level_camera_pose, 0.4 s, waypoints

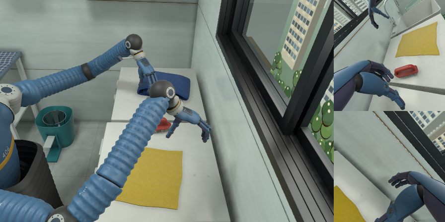R 105 716 740, 0 100 0, 100 0 4, 116, tips 15 -27 139, 23 111 142, 6 111 142, -11 111 137. L -83 789 1176, 0 100 0, -71 0 71, 61, tips 15 -2 143, 23 -78 142, 6 -78 142, -10 -79 137. Camera 996, 3 63 78, 100 -4 0
R526679435500600500600500504116t500500500i500500500m500500500r500500500 L479697544500600500429500571061t500500500i500500500m500500500r500500500

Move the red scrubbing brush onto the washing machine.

L489705527500600500453500588056t500498500
